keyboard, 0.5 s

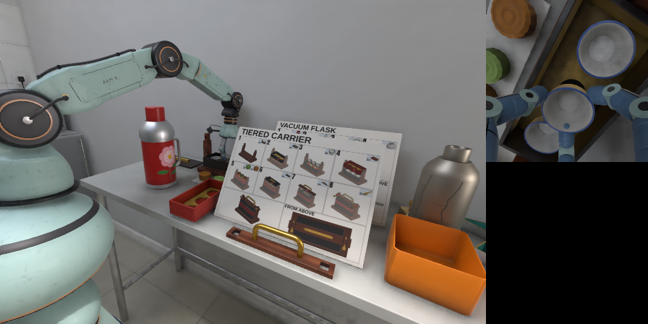R -61 303 967, -6 99 -12, 50 13 86, 46, tips 0 -31 146, 27 16 146, -27 15 146. Base. Camera 1238, 1 32 95, 100 -3 0

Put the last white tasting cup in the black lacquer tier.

> f17 x15
